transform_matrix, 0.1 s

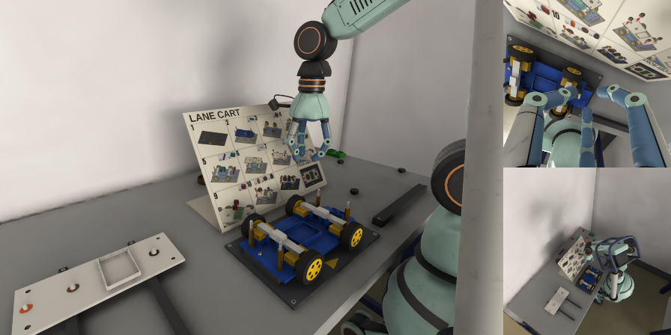R 274 64 165, 1 1 -100, -11 -99 -1, 35, tips 0 -25 146, 22 13 147, -22 13 147. Base. Camera -90 543 360, 71 -60 -37, -64 -77 0
matrix: 0.994 -0.111 0.015 0.274 -0.112 -0.994 0.012 0.064 0.013 -0.014 -1.000 0.165; gripper: 0.035; thumb: 0.000 -0.025 0.146; index: 0.022 0.013 0.147; middle: -0.022 0.013 0.147
base: 0.000 0.000 0.000

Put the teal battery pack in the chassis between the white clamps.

matrix: 0.990 -0.137 0.018 0.304 -0.137 -0.991 0.000 0.010 0.018 -0.002 -1.000 0.178
